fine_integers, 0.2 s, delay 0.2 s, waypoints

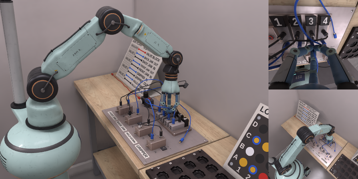R 508 -211 100, -16 -15 -98, -62 -75 22, 2, tips 0 -9 147, 7 5 147, -8 5 147. Camera -279 -1015 755, 53 73 -44, 81 -59 -2
50769,-21125,9958,27652,-10001,-1517,195,0,-890,14704,731,481,14670,-781,501,14721

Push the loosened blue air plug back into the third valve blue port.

50766,-21124,9458,27656,-10010,-1544,29,0,-573,14492,622,289,14658,-657,409,14656
